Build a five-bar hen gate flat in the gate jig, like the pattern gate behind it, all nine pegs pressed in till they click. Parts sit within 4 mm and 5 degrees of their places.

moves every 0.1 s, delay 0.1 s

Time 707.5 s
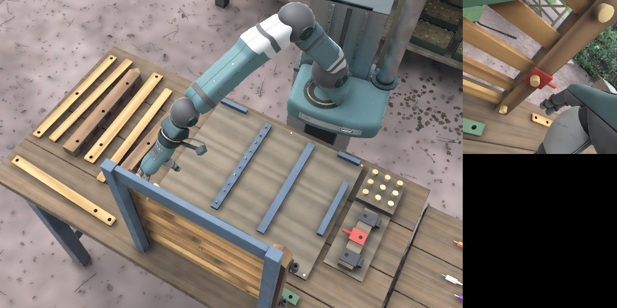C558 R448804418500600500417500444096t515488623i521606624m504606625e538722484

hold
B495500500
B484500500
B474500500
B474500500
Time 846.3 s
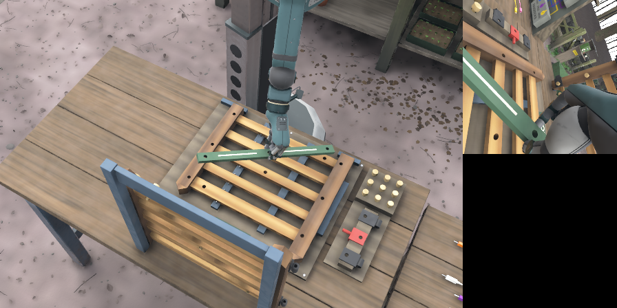C558 R526813446466594492524500403012t515528624i515565625m506545562e542687522

hold
hold
R500499500
hold
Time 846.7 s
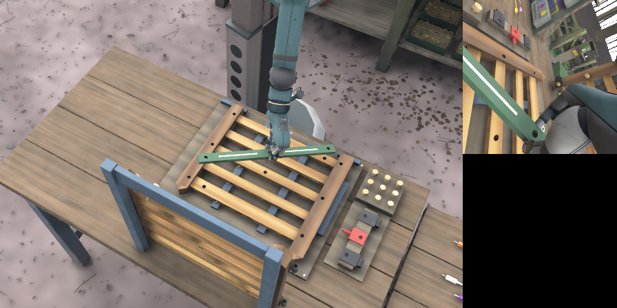C558 R527813446466594492524500403012t515528624i515565625m506545562e543687522

hold
hold
R502510499500499501500 B500500500
R503520497500498501500
R502524497500498501500
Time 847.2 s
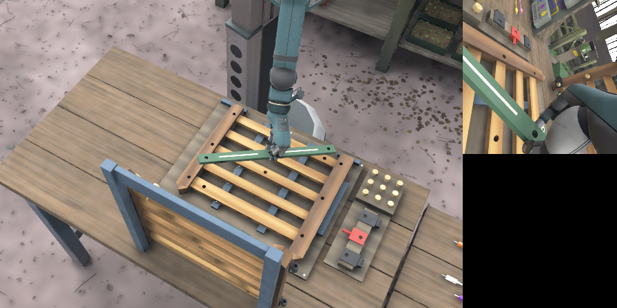C558 R527815445466594491525500403012t515528624i515565625m506545562e543688521

R499523499500499501500
R497522500499499501500
R497521500
R497521499499500501500t500517496i503483495
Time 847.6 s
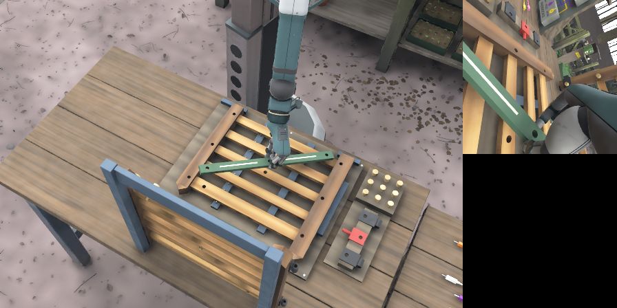C558 R527825445465593490527500404012t516528624i515565625m506545562e542696516

R497520499500499501500
R498519500500499501500
R498516500
R499510500
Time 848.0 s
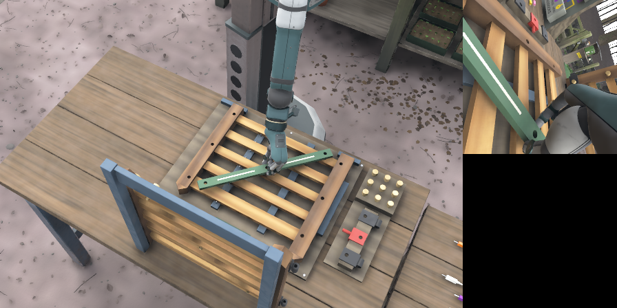C558 R526833444463593490528501404012t515528624i516565625m506545562e541704512

hold
hold
hold
R500500500500501499500t502517495
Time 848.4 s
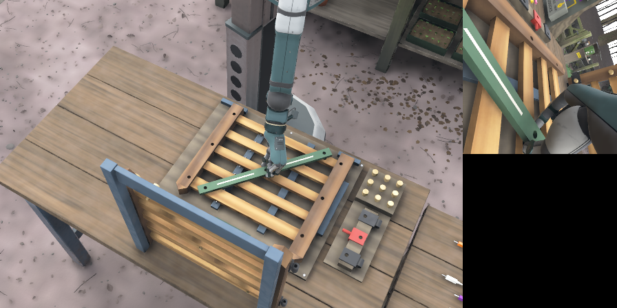C558 R525836444463592490528500404012t514528625i516565625m506545562e540706511

R499499500501502498500
R499499499501503498500
R499499499500503498500
R499500500500503498500
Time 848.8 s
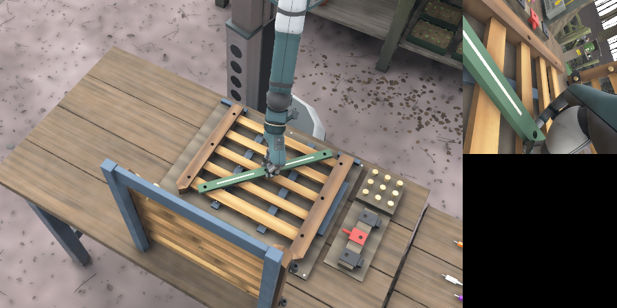C558 R525836444465593491525500403012t514528625i516565625m506545562e540706511

R499500500501502498500
hold
hold
hold
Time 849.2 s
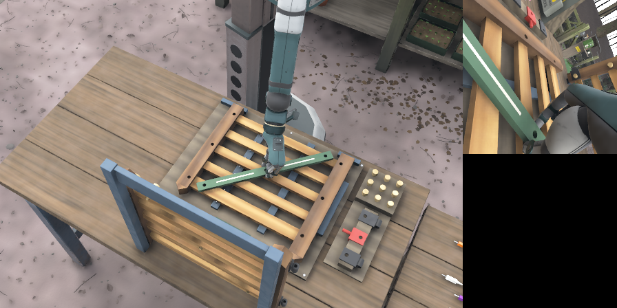C558 R525836444467594493522500402012t515528625i516565625m506545562e540706511

Rt502509498i501492498
Rt499500500i500499500
Rt500498500i500502500
Rt500496500i500504500
Rt500492500i500509500m500499503
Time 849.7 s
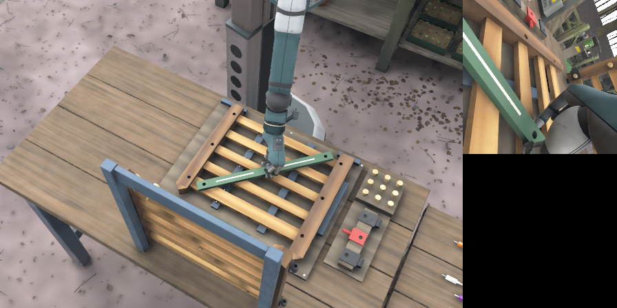C558 R525836444467594493522500402015t515526625i516566626m506545562e540705511

Ri499510500m500499506
Rt500496500i499506500
Ri499501500m500500506
Ri500499500m500500506
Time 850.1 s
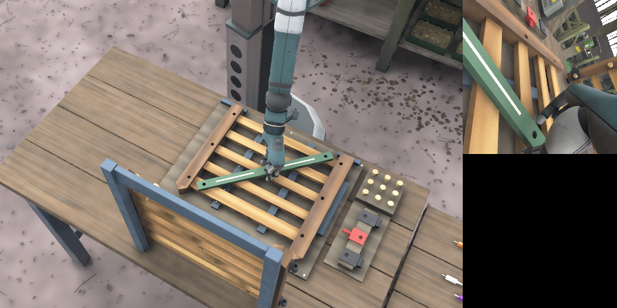C558 R525836444467594493522500402026t515519625i515576626m506544568e540706511

hold
Rm500500504
Rm500500502
hold
hold
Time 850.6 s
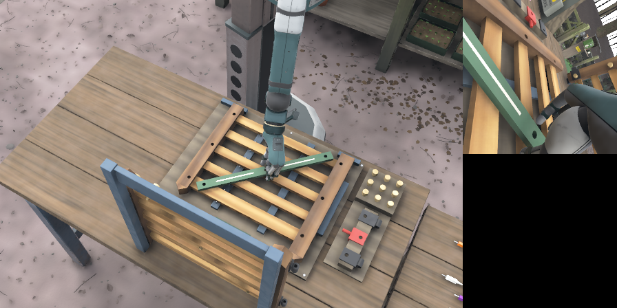C558 R525836444467594493522500402026t515519625i515575626m506544574e540706511

R500493500
R500486500
R500484500
R500487500
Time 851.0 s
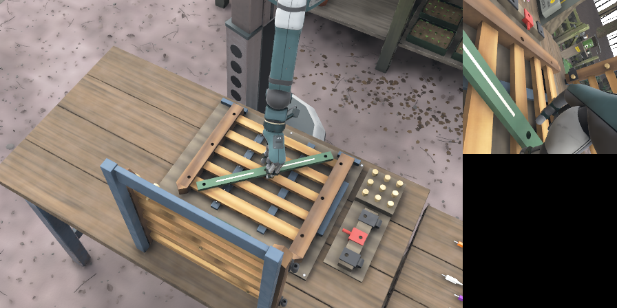C558 R525833444467594493522500402026t515519625i515575626m506544574e540703512

R500492500
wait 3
Ri500501500
Rt500493501i499509501
Rt500482501i499520501
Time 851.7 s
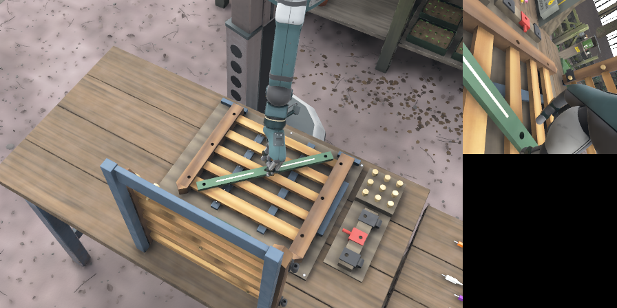C558 R525830444467594493522500402026t515519625i515575626m506544574e540700514

Rt500474499i500526498
Rt501476497i501521497
Ri501512497
hold
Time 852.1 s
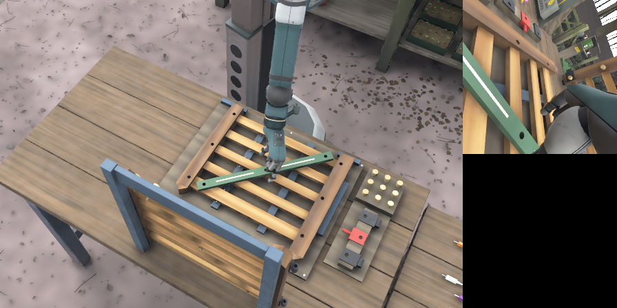C558 R525830444467594493522500402057t515499625i514597626m506544574e540700514

hold
hold
R498501494499507495500t500514501i500490501
R495502487498514489500t500516499i500487501
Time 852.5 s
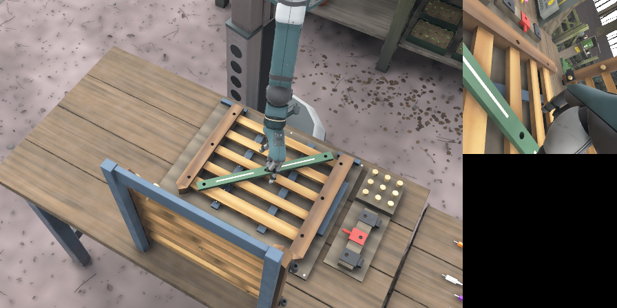C558 R525830444467594493522500402070t515488623i515603625m506544574e540700514

R493503480498519485500t500516496i500488499
R491504476497523482500t500512490i500490491
R490505475496526480500t500512485i500488483
R491505475496526480500t500510494i500492495
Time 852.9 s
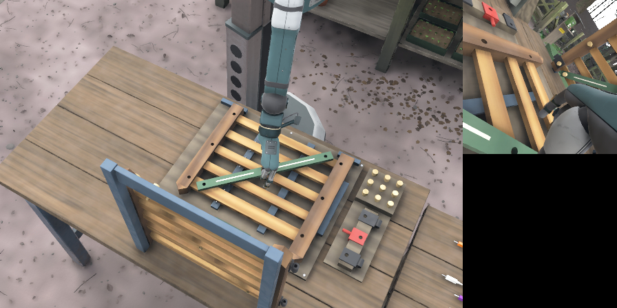C558 R523831436486599496494495400043t516507620i515588623m506544574e538705512

R491505475495526480500t500515498i502484495m500500497
R491504477495525481500t500501497i501499496m500499500
R492503482496520485500t500509495i501490494m500500499
R494502487497514489500t502518491i503484492m500500497
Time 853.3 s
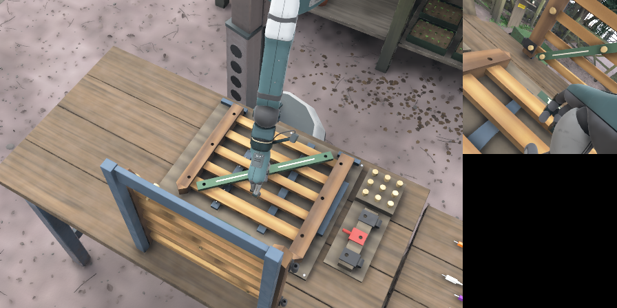C558 R520834425514599490456497410021t516521612i517572613m506544573e535713509

R497502493498508494500t500495497i499505497m500500501
Rt500489499
R500500500500500500500
hold
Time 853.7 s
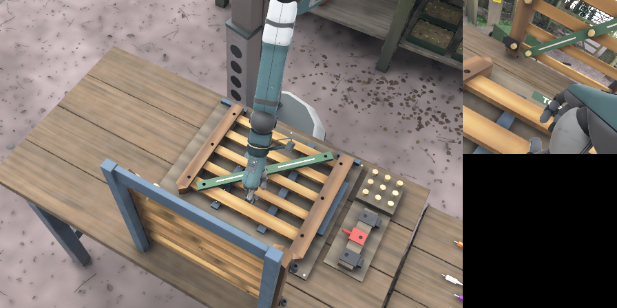C558 R519834421522596485443500418021t516522607i517573608m506543573e535716509

hold
hold
B506500501
B517500502
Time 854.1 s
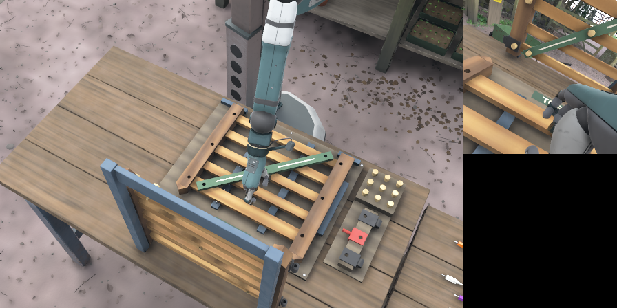C558 R519834421522596485444500417030t516516607i516579608m506543574e535716509

B530500504
B541500507
B550501509
B557501509
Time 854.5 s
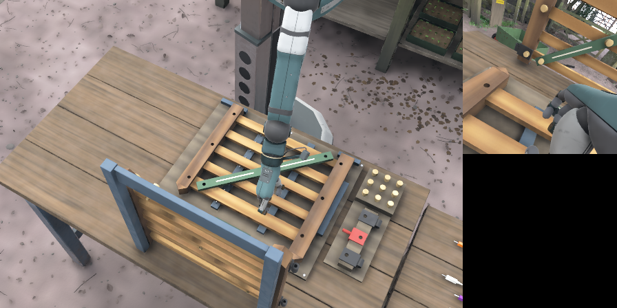C558 R532834411523596485445500417030t516516607i516579608m506543574e544716501

B562501507
R500500500 B565500507
B564501508
B562501509
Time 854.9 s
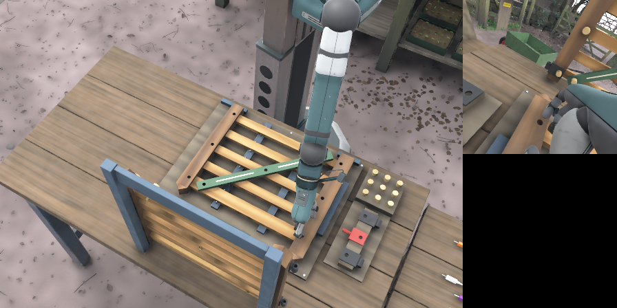C558 R553834395523596486447500416030t516516607i516579608m506543574e565716483

B557501507
B550500504
B541500504
B530500504
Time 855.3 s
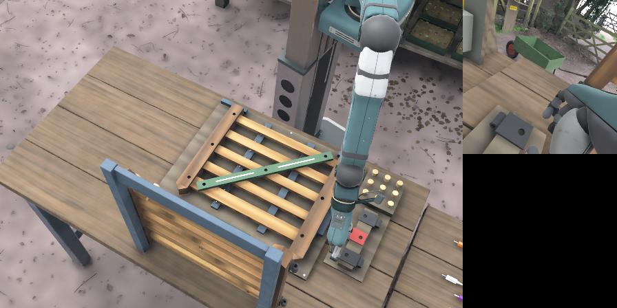C558 R578834377523596486448500414030t516516607i516579608m506543574e586716467

B517500503
hold
hold
hold
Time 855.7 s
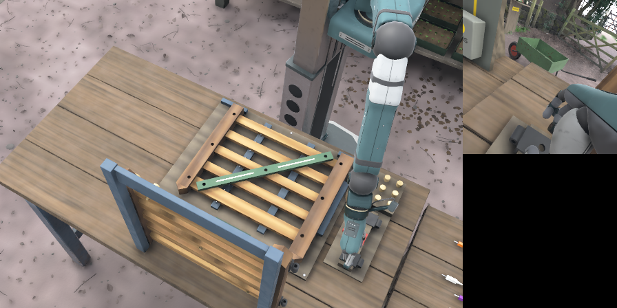C558 R584834373523596486449500414030t516516607i516579608m506543574e594716461

hold
hold
hold
R502510499
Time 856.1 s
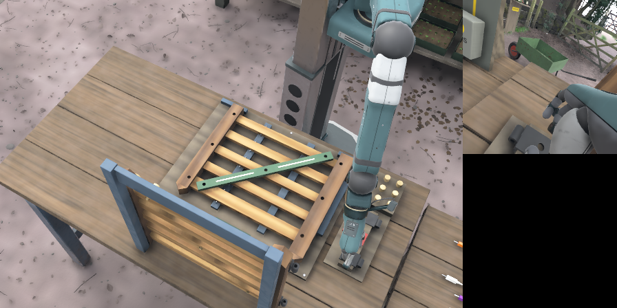C558 R584834373523596486449500414030t516516607i516579608m506543574e594716461

R505519498499500499500
R504520498
R501514499
R500507501500500500500
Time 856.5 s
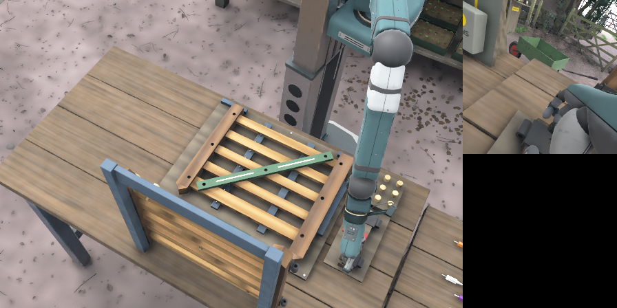C558 R585841372524596486449500414030t516516607i516579608m506543574e594721460

R500502501
hold
hold
Rt501512499i501488500
Rt500502500i500498500
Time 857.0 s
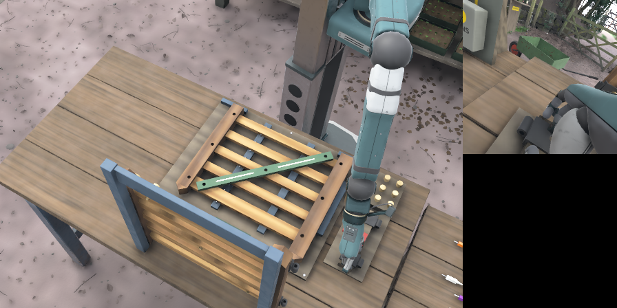C558 R585842373524596486449500414030t516516607i516579608m506543574e594723459

Rt500504499i500496499m500500498
Rt500501499i500499499m500500497
Rt500504499i500496499m500500497
Ri500497499m500500497
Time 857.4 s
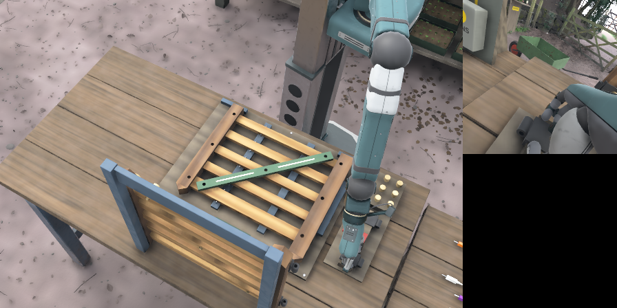C558 R585842373524596486449500414022t516521606i517573607m506543572e594723459

Rt500504499i500497499m500500497
hold
Rt501504499i501496499m500500498
R500495499t501505499m500501498
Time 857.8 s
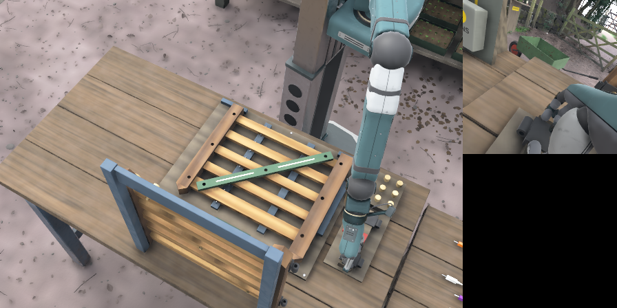C558 R585842373524596486449500414021t516522606i517572607m506543569e594723459

R501486499t501504499m500500497
R495480502500500501500t500503499i500497499m500500497
R484480508501500502500m500500498
R472483512502500503500t500504499i500496499m500501499
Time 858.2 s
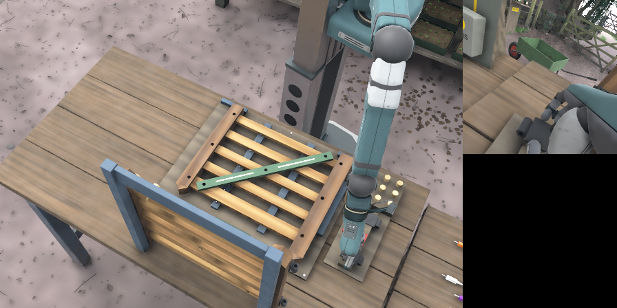C558 R584837373523596486449500414021t517522606i517572607m506544566e594718460

R463489516503500505500t500505499m500501499
R458493519503500505500i501495499m500501498
R456494519503500505500t500506498i501494498
R460494517503500505500t500507498i501493498
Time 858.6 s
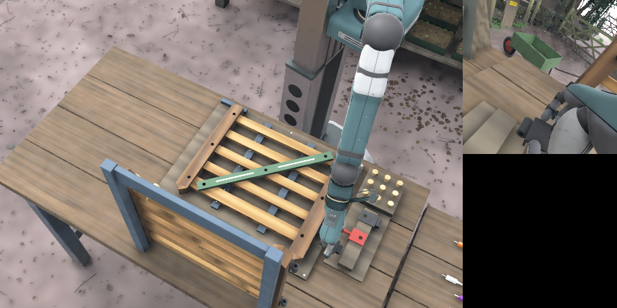C558 R569832379517598489449499414021t517522607i517572607m506545564e587712464

R467495515503500504500
R478497510502500503500t500508498i501492498
R490498505
Ri501492497
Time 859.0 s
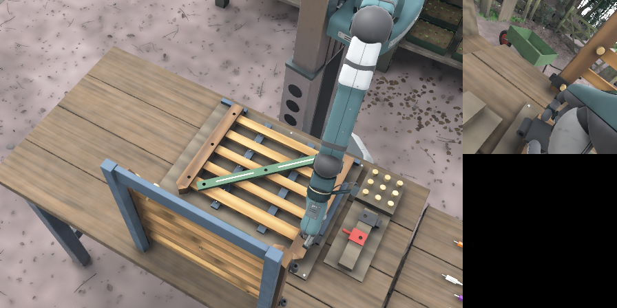C558 R556830386511599493449500414021t517522607i517572608m506545563e581709467

R499500500
hold
R499505500
R498515499501500500500
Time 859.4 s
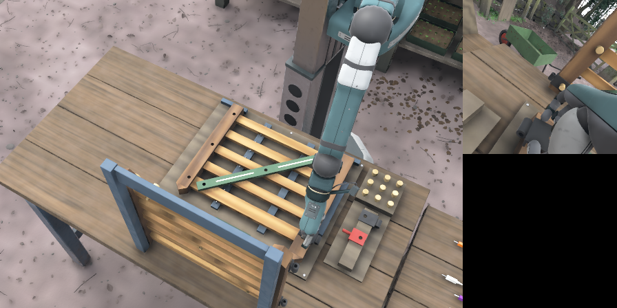C558 R555830386511599493449500414021t516522607i517572608m506545563e580709467

R498519499
R497515501
R498509502
hold
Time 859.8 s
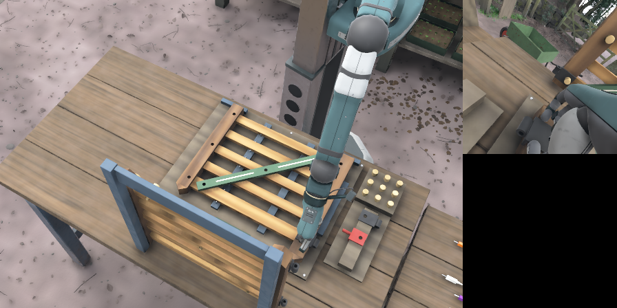C558 R554837386511599494449501414022t516522607i517572608m506545563e579715465

hold
hold
Rt500506498i501494498
Rt500502499i500498499
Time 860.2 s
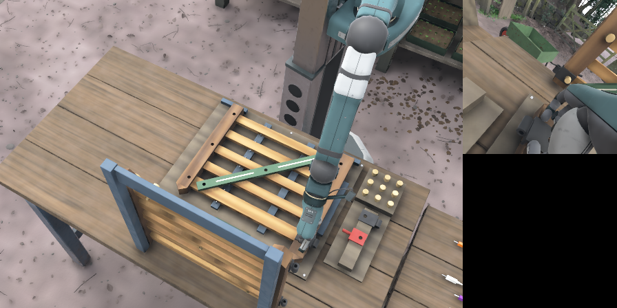C558 R554838386511599494449500414022t516522607i517572608m506545563e579716465

Rt500499500i500501500
Rt500497500i500503500
Rt499495500i499506500
Rt499494500i499506500m500499505
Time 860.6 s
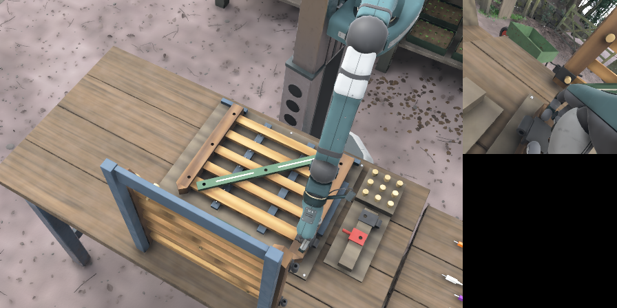C558 R554838386511599494449500414024t516520607i517573608m506545563e579716465

Rm500498507
Rt500498500m500498508
Rm500500506
hold
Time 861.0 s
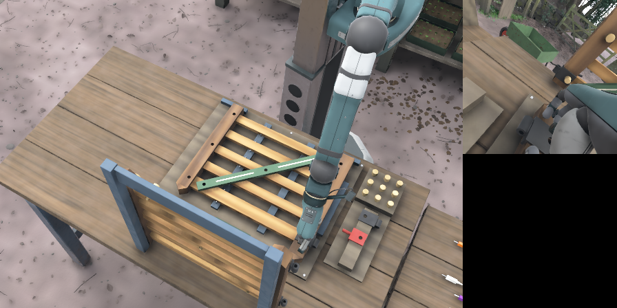C558 R554838386511599494449500414030t516515607i516578608m506543571e579716465

Rm500501502
hold
Rm500500501
R501499500
R510494503499500499500
R522488506498500498500
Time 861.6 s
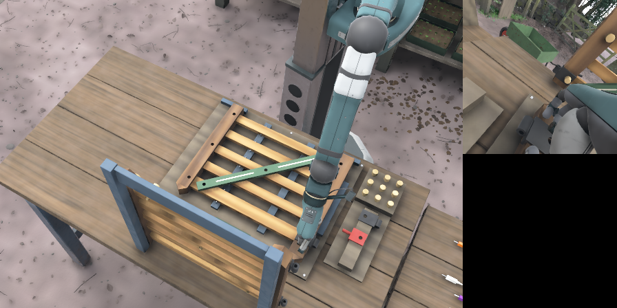C558 R554838386511599494449500414031t516515607i516579608m506544574e579715465

R538490511497500496500
R552497516497500495500
R558501519496500494500
R559500520496500493500
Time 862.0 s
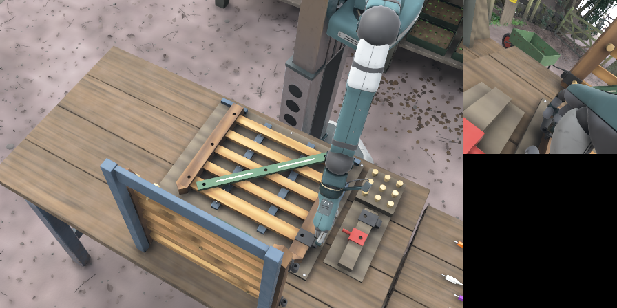C558 R566834390515598490449499414031t516515607i516579608m506544574e586708466

R558500520497500492500
R556500520497500492500
R545500516497500494500
R533501512498499495500
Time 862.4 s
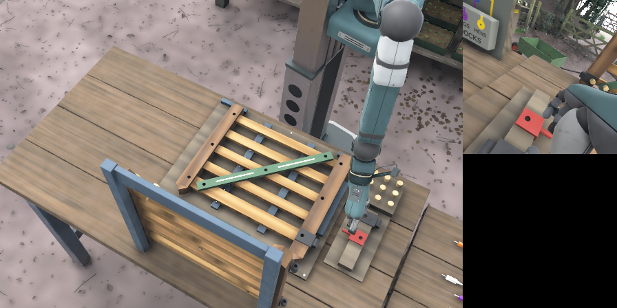C558 R594834399526595484448500414031t516515607i516579608m506544574e597703465

R519501507
hold
hold
hold
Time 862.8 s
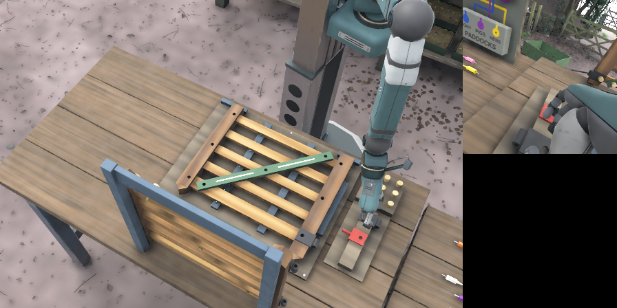C558 R603834402530594482449500414031t516515607i516579608m506544574e601702465

hold
hold
R501510500500499500500
R502519501500499501500
R501519501500499501500
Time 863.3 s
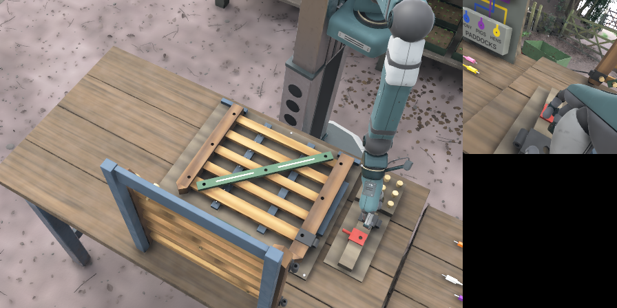C558 R603836402530594483449500414031t516515607i516579608m506544574e602704464

R500514500
R500508501
hold
hold
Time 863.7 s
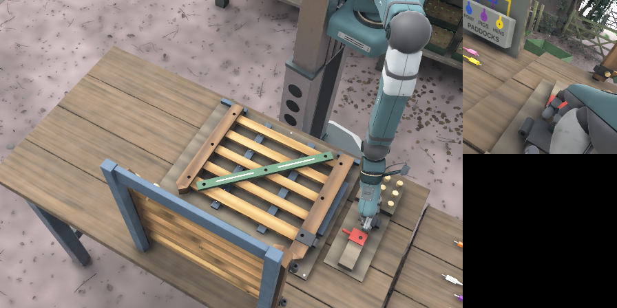C558 R603842403530594483450500413030t516516607i516579608m506544574e602709462

Rt501505500i501494500
Rt501507500i500498500
Rt500504499i500497499m500500499
Rt500505498i501495498m500500497
Rt500506498i501493498
